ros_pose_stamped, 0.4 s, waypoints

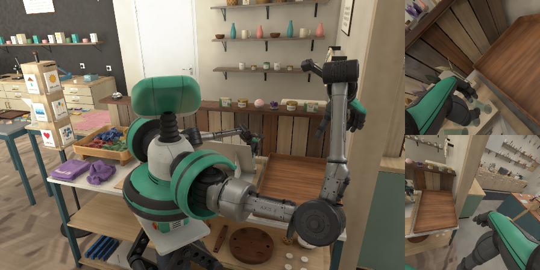R 362 -343 604, -1 26 -97, 100 0 -1, 96, tips 15 -12 123, 21 106 124, 4 106 125, -13 107 122, -28 104 102. L 696 354 127, 0 0 -100, -91 -41 0, 18, tips 15 -29 124, 24 -62 125, 6 -61 125, -10 -42 56, -22 -42 51. Base. Camera -322 -779 924, 47 79 -40, 85 -53 -5
right_pose: {position: {x: 0.3616, y: -0.3428, z: 0.6045}, orientation: {x: -0.700, y: -0.702, z: -0.090, w: 0.096}}
right_gripper: {position: 0.0960}
right_thumb: {thumb_x: 0.0150, thumb_y: -0.0120, thumb_z: 0.1231}
right_index: {index_x: 0.0211, index_y: 0.1057, index_z: 0.1242}
right_middle: {middle_x: 0.0040, middle_y: 0.1062, middle_z: 0.1253}
right_ring: {ring_x: -0.0125, ring_y: 0.1067, ring_z: 0.1216}
right_little: {little_x: -0.0281, little_y: 0.1044, little_z: 0.1022}
left_pose: {position: {x: 0.6958, y: 0.3539, z: 0.1267}, orientation: {x: 0.840, y: -0.542, z: 0.000, w: 0.002}}
left_gripper: {position: 0.0176}
left_thumb: {thumb_x: 0.0149, thumb_y: -0.0288, thumb_z: 0.1243}
left_index: {index_x: 0.0239, index_y: -0.0617, index_z: 0.1252}
left_middle: {middle_x: 0.0058, middle_y: -0.0611, middle_z: 0.1252}
left_ring: {ring_x: -0.0101, ring_y: -0.0424, ring_z: 0.0563}
left_little: {little_x: -0.0217, little_y: -0.0415, little_z: 0.0513}
base: {forward: 0.0000, left: 0.0000, turn_left: 0.000}

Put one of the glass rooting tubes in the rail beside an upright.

right_pose: {position: {x: 0.3613, y: -0.3427, z: 0.6046}, orientation: {x: -0.700, y: -0.702, z: -0.090, w: 0.096}}
right_thumb: {thumb_x: 0.0149, thumb_y: -0.0119, thumb_z: 0.1231}
right_index: {index_x: 0.0211, index_y: 0.1056, index_z: 0.1242}
right_middle: {middle_x: 0.0039, middle_y: 0.1062, middle_z: 0.1253}
right_ring: {ring_x: -0.0126, ring_y: 0.1067, ring_z: 0.1216}
left_pose: {position: {x: 0.6973, y: 0.3533, z: 0.1746}, orientation: {x: 0.840, y: -0.542, z: 0.000, w: 0.002}}
left_gripper: {position: 0.0023}
left_thumb: {thumb_x: 0.0162, thumb_y: -0.0436, thumb_z: 0.1203}
left_index: {index_x: 0.0226, index_y: -0.0542, index_z: 0.1228}
left_middle: {middle_x: 0.0055, middle_y: -0.0548, middle_z: 0.1222}
left_ring: {ring_x: -0.0106, ring_y: -0.0420, ring_z: 0.0567}
left_little: {little_x: -0.0210, little_y: -0.0407, little_z: 0.0520}
base: {forward: 0.0002, left: -0.0001, turn_left: 0.000}
